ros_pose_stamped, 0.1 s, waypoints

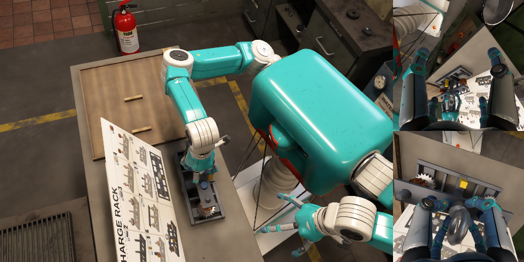R 447 -40 120, -1 0 -100, 70 71 -1, 36, tips 0 -25 122, 24 0 121, 0 24 121, -24 0 121. L 351 231 187, 18 -36 -92, 33 90 -28, 126, tips 0 73 123, 73 0 123, 0 -73 123, -73 0 123. Camera 699 290 1005, -31 -43 -85, -85 53 3
right_pose: {position: {x: 0.4468, y: -0.0404, z: 0.1204}, orientation: {x: -0.378, y: -0.926, z: 0.002, w: 0.003}}
right_gripper: {position: 0.0360}
right_thumb: {thumb_x: 0.0000, thumb_y: -0.0250, thumb_z: 0.1218}
right_index: {index_x: 0.0242, index_y: 0.0000, index_z: 0.1212}
right_middle: {middle_x: 0.0000, middle_y: 0.0244, middle_z: 0.1212}
right_ring: {ring_x: -0.0236, ring_y: 0.0000, ring_z: 0.1213}
left_pose: {position: {x: 0.3508, y: 0.2307, z: 0.1869}, orientation: {x: 0.151, y: 0.967, z: -0.165, w: 0.121}}
left_gripper: {position: 0.1261}
left_thumb: {thumb_x: 0.0000, thumb_y: 0.0727, thumb_z: 0.1231}
left_index: {index_x: 0.0728, index_y: 0.0000, index_z: 0.1231}
left_middle: {middle_x: 0.0000, middle_y: -0.0728, middle_z: 0.1231}
left_ring: {ring_x: -0.0728, ring_y: 0.0000, ring_z: 0.1231}

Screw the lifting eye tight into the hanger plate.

right_pose: {position: {x: 0.4462, y: -0.0398, z: 0.1211}, orientation: {x: -0.383, y: -0.924, z: 0.002, w: 0.004}}
right_gripper: {position: 0.0437}
right_thumb: {thumb_x: 0.0000, thumb_y: -0.0290, thumb_z: 0.1230}
right_index: {index_x: 0.0283, index_y: 0.0000, index_z: 0.1230}
right_middle: {middle_x: 0.0000, middle_y: 0.0284, middle_z: 0.1230}
right_ring: {ring_x: -0.0266, ring_y: 0.0000, ring_z: 0.1233}
left_pose: {position: {x: 0.3503, y: 0.2305, z: 0.1878}, orientation: {x: 0.148, y: 0.968, z: -0.165, w: 0.120}}
